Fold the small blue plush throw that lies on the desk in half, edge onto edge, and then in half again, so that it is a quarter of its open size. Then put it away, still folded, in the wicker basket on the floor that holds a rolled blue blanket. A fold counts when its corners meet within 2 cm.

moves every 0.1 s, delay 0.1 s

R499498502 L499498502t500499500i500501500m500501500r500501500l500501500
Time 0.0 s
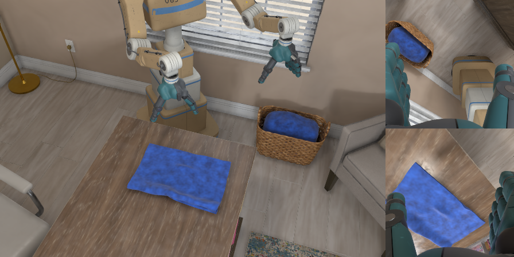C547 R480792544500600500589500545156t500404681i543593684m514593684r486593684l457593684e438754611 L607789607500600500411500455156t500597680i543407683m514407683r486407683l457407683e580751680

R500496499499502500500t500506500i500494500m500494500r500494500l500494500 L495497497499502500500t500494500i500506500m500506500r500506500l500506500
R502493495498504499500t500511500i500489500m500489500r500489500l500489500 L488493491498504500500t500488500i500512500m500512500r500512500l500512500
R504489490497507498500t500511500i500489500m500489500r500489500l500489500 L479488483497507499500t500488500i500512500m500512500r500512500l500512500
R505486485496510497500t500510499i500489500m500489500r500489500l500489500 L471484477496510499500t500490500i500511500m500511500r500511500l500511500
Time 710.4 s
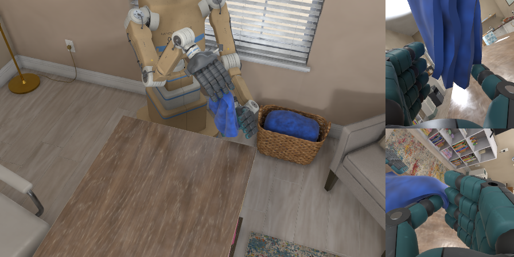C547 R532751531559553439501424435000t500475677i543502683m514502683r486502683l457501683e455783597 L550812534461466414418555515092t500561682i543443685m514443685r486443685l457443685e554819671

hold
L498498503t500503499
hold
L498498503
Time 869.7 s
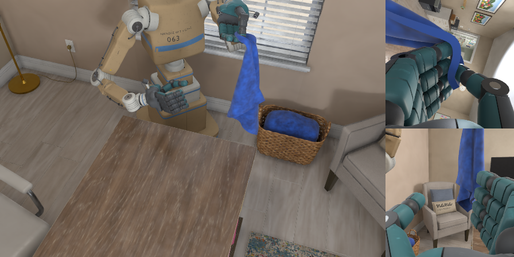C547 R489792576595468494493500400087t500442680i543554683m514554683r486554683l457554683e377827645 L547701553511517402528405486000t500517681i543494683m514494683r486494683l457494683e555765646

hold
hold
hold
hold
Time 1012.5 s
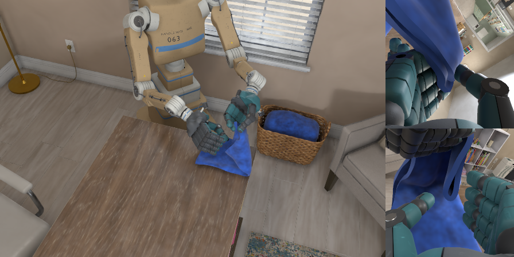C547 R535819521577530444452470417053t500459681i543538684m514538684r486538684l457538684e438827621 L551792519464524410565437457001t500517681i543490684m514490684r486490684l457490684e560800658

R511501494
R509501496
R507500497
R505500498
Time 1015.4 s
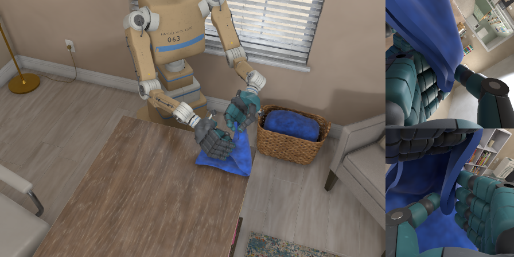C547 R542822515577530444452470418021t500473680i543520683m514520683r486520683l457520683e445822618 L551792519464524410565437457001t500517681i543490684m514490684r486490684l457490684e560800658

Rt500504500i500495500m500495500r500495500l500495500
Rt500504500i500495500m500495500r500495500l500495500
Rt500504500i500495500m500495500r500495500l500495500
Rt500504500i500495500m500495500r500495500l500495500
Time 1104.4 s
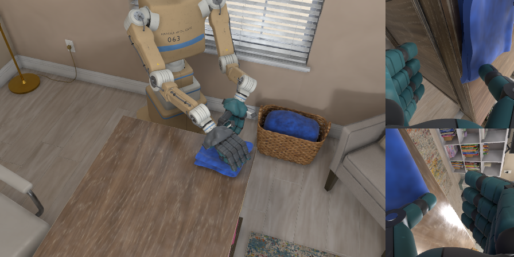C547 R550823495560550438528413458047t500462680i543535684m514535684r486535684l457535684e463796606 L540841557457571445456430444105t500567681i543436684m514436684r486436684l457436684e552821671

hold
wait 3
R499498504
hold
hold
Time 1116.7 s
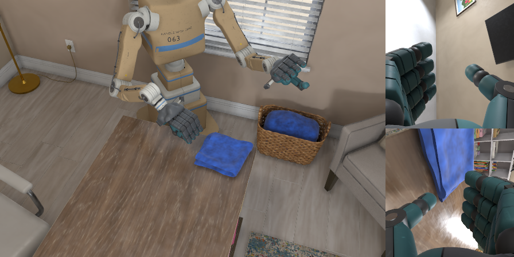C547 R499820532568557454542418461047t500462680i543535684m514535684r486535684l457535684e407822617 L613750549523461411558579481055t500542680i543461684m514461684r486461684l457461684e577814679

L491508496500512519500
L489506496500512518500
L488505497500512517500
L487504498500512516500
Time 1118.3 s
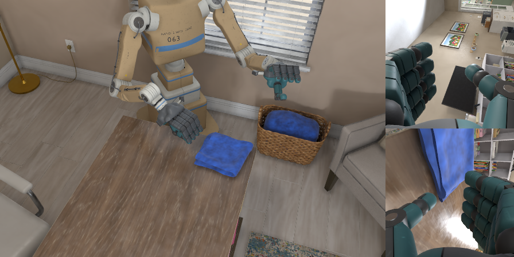C547 R499820532568557454542418461047t500462680i543535684m514535684r486535684l457535684e407822617 L599757545503470405491595470055t500542680i543461684m514461684r486461684l457461684e577814679

hold
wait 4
R501500506500499501500 L492506502503502499500
R502501512 L483515500506504498500
R502501514 L476523498509506497500
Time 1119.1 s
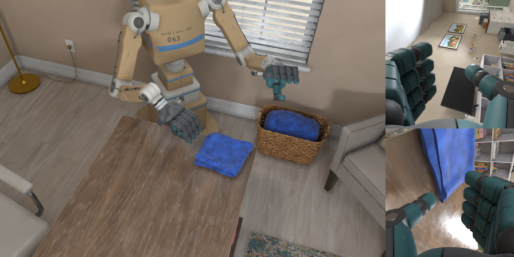C547 R499820534568557454543418461047t500462680i543535684m514535684r486535684l457535684e407823618 L596761544500475403492596475055t500542680i543461684m514461684r486461684l457461684e576816680

R502502513501500501500 L471528497512508496500
R502503513501499501500 L468532498513509495500
R503502513 L468533500513510495500
R503501513500499501500 L468533503514510495500
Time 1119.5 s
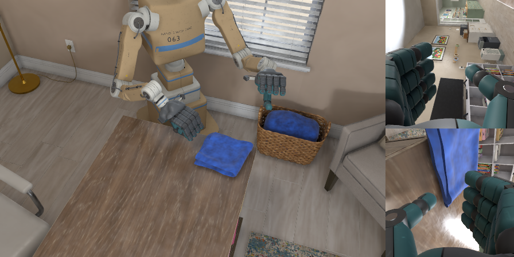C547 R500822539568558455544419461047t500462680i543535684m514535684r486535684l457535684e407825621 L582775543487493401497600493055t500542680i543461684m514461684r486461684l457461684e573818680

R503501513501499501500 L469533505514510495500
R502502513501499501500 L469534508513511495500
R502503513 L468534510513511495500
R503502513500499501500 L469533512513511495500
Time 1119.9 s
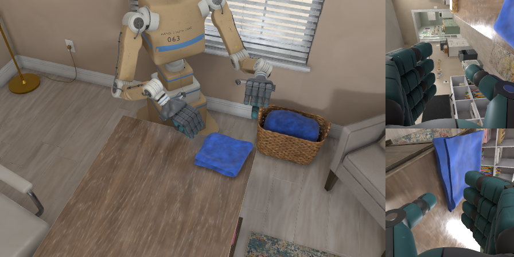C547 R501824544568559457545420461047t500462680i543535684m514535684r486535684l457535684e408828624 L568791546473514405505599513055t500542680i543461684m514461684r486461684l457461684e569821680

R503501513 L470532514514512494500
R503502513501499501500 L471532517514512495500
R503502512 L471531520513512495500
R502500508 L472531522513512495500
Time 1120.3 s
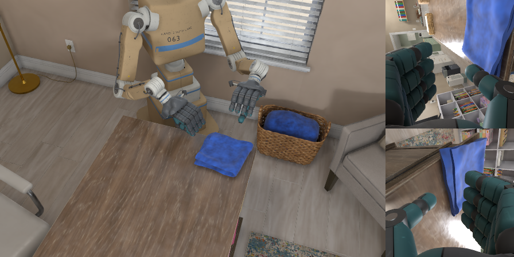C547 R503825550567561458547421461047t500462680i543535684m514535684r486535684l457535684e410830627 L555806553460534415517594529055t500542680i543461684m514461684r486461684l457461684e565823680

L473530524512512495500
R500498502 L473530523512513495500
L473532520511512495500
R500498501 L475531512508510496500
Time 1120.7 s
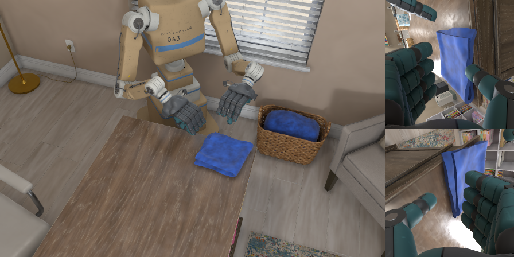C547 R503825550567561458547421461047t500462680i543535684m514535684r486535684l457535684e410831627 L543820562450551430531586540055t500542680i543461684m514461684r486461684l457461684e559826680

L478530505506508497500
L484522501504506499500
L490515499502504499500
L493510498
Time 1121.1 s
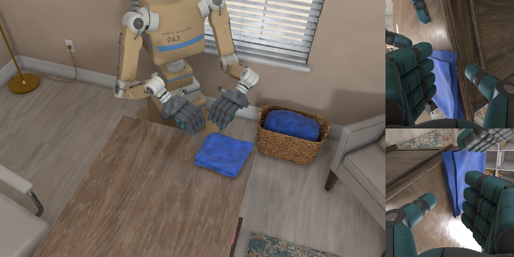C547 R503825550567561458547421461047t500462680i543535684m514535684r486535684l457535684e410831627 L535831563445556438537583542055t500542680i543461684m514461684r486461684l457461684e554826678

L493509499501502500500
L493509499501502500500
L494508499500502500500
L497504500
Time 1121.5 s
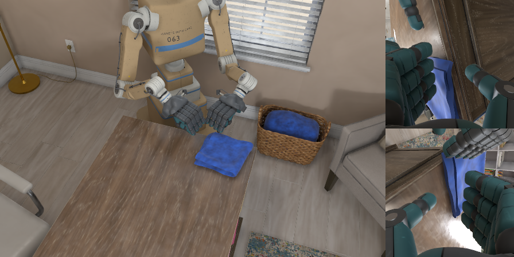C547 R503825550567561458547421461047t500462680i543535684m514535684r486535684l457535684e410831627 L532836562444557440539582542055t500542680i543461684m514461684r486461684l457461684e552826677

L499500501
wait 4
L501498501
hold
L501499501
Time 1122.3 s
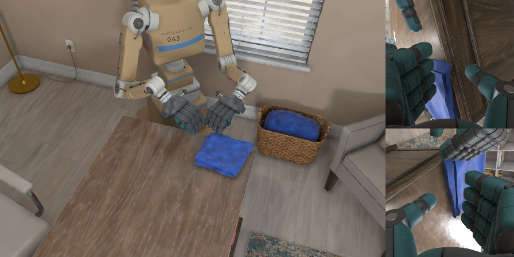C547 R503825550568561458547421461047t500462680i543535684m514535684r486535684l457535684e410831627 L532836561443557440539582542055t500542680i543461684m514461684r486461684l457461684e552826677

hold
hold
L500498501
R498498499 L500500498t500495500i500506500m500506500r500506500l500506500
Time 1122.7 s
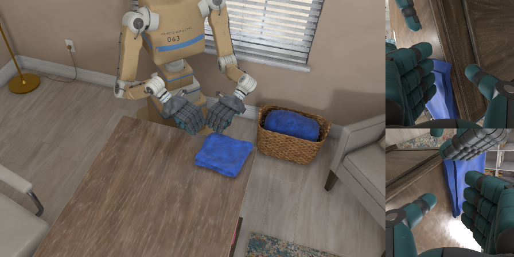C547 R503825550568561458547421461047t500462680i543535684m514535684r486535684l457535684e410831627 L532837561443557440539582542055t500542680i543461684m514461684r486461684l457461684e552826677

R494498495 L500504491t500489500i500511500m500511500r500511500l500511500
R490498492 L499506487t500488500i500512500m500512500r500512500l500512500
R489498491 L499506486t500488500i500512500m500512500r500512500l500512500
R489497491 L499503487t500489500i500505500m500505500r500505500l500505500
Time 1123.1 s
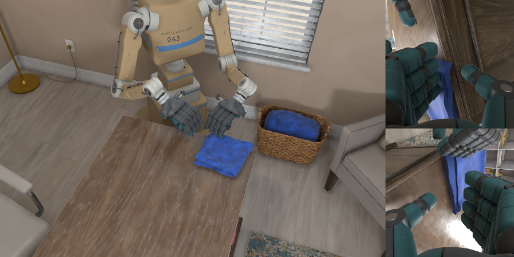C547 R499825547568561458547421461047t500462680i543535684m514535684r486535684l457535684e406828625 L532840556443557441539582541033t500532680i543473684m514473684r486473684l457473684e552823674

R490497491 L498499489t500495500i500505500m500505500r500505500l500505500
R490497491 L498497493t500495500i500504500m500504500r500504500l500504500
R490498491 L499494496t500498499i500502499m500502499r500502499l500502499
R492498494 L500493498501500499500t500491498i500504499m500504499r500504499l500504499
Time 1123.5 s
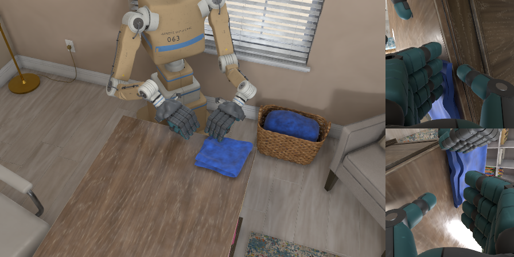C547 R494825542568561458547421461047t500462680i543535684m514535684r486535684l457535684e401824623 L531839552443557440539582541023t500526680i543477684m514477684r486477684l457477684e552820671

R496497498 L501492500t500499500i500501500m500501500r500501500l500501500
L501491501501499499500t500497499i500502500m500502500r500502500l500502500
L501490501501499498500t500497499
L500489501502500498500t500494498i500502499m500502499r500502499l500502499
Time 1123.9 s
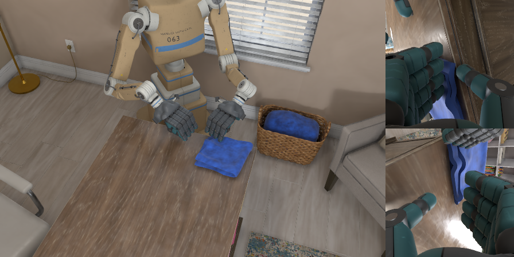C547 R493825541568561458547421461047t500462680i543535684m514535684r486535684l457535684e399824622 L531837551445559441540580544022t500527681i543479683m514479683r486479683l457479683e552819669

L501488501502500497500
L501487502502500497500t500491497
L500486501502500496500t500489497i500501500m500501500r500501500l500501500
L500490500502500497500t500493497
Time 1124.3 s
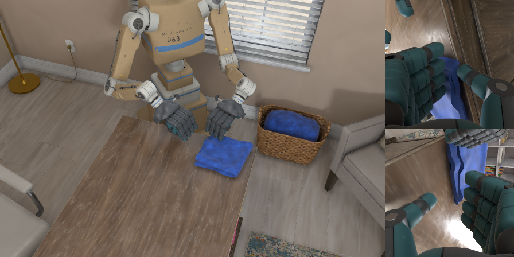C547 R493825542568561458547421461047t500462680i543535684m514535684r486535684l457535684e399824622 L531834551448564444544577547017t500524680i543481682m514481682r486481682l457481682e552816667

Lt500497499i500500501m500500501r500500501l500500501
Lt500503501i500498501m500498501r500498501l500498501
Lt500503502
hold
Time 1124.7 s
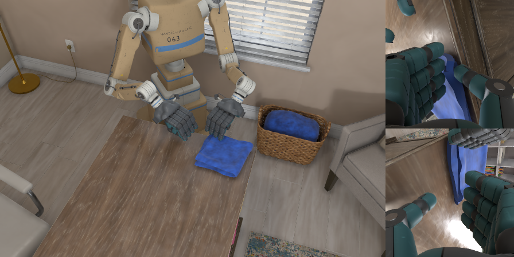C547 R493825541568561458547421461047t500462680i543535684m514535684r486535684l457535684e400824622 L531834551448565444544576547016t500522679i543480683m514480683r486480683l457480683e552815666

hold
hold
L499499502
Lt500501500
R500498501
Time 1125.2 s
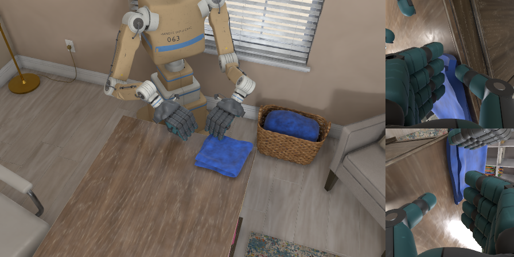C547 R493825541568561458547421461047t500462680i543535684m514535684r486535684l457535684e399824622 L531834551448565444545576547018t500523680i543479683m514479683r486479683l457479683e552815666

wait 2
L500499503t500496500i500505500m500505500r500505500l500505500
L501500503
L502500503
L502499503t500496500i500505500m500505500r500505500l500505500
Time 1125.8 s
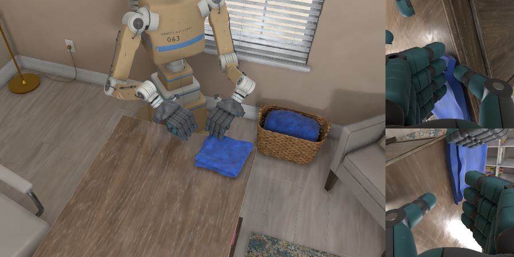C547 R493825541568561458547421461047t500462680i543535684m514535684r486535684l457535684e399824622 L531834551448565444544576547010t500520680i543484683m514484683r486484683l457484683e552816667

L501499504t500496500i500505500m500505500r500505500l500505500
L501499503i500505500m500505500r500505500l500505500
L501499503t500496500i500505500m500505500r500505500l500505500
L501499502t500496500i500505500m500505500r500505500l500505500
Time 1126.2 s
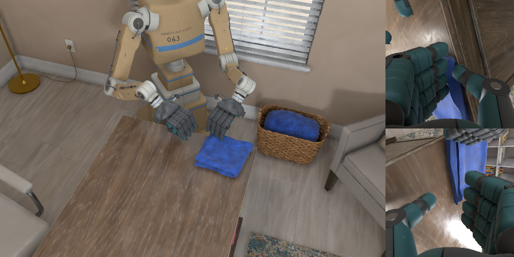C547 R493825541568561458547421461047t500462680i543535684m514535684r486535684l457535684e399824622 L532835552448565444544576547003t500517680i543489684m514489684r486489684l457489684e552816667

L501499502t500496500i500505500m500505500r500505500l500505500
Lt500495500i500506500m500506500r500506500l500506500
Lt500500499i500506500m500506500r500501500l500506500
Lt500492497i500504498m500504498r500504498l500504498
L500499502501500500500t500485494i500507497m500507497r500507497l500507497
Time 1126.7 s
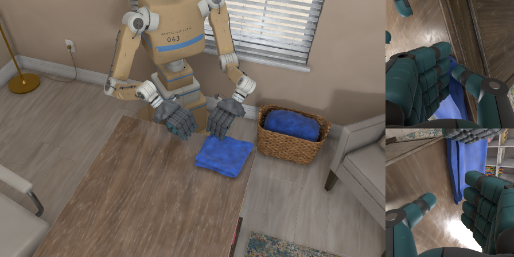C547 R493825541568561458547421461047t500462680i543535684m514535684r486535684l457535684e399824622 L532835552448565444545576547000t500517681i543492685m514492685r486492685l457492685e552816667

Lt500479491i500509496m500509496r500509496l500509496
Li500509496m500509496r500509496l500509496
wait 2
L500495502
L500491501
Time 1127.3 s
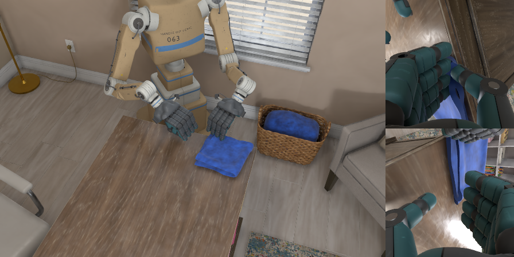C547 R493825541568561458547421461047t500462680i543535684m514535684r486535684l457535684e400824622 L532834552448565445545576548000t500515680i543493684m514493684r486493684l457493684e552816667

L501488500
L501488499
L500488498
L499489497
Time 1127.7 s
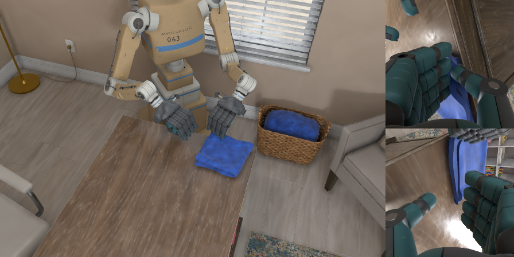C547 R493825541568561458547421461047t500462680i543535684m514535684r486535684l457535684e399824622 L532830551448566445545576548000t500515680i543493684m514493684r486493684l457493684e553814665

L499490496
L500492496
L500494498
hold
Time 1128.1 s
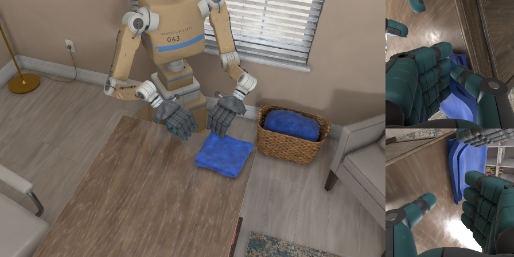C547 R493825541567561458547421461047t500462680i543535684m514535684r486535684l457535684e399824622 L532828549448566445545575548000t500515680i543493684m514493684r486493684l457493684e553811663

hold
R504499505 L500494500
R507501509499500499500 L500490497
R508502511498500498500 L500487495
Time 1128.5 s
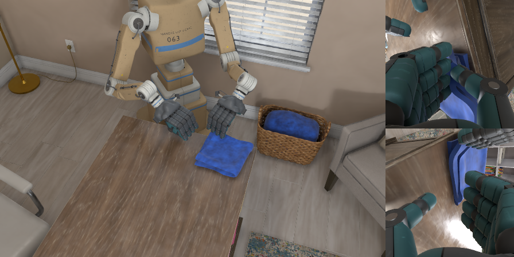C547 R495826543568560458546420461047t500462680i543535684m514535684r486535684l457535684e401825624 L532826548448566445545576548000t500515680i543493684m514493684r486493684l457493684e554809662

R508502512498500498500 L500487495
R508502511499500498500 L501488495
R508501510499500498500 L501489496
R505500507 L500493498
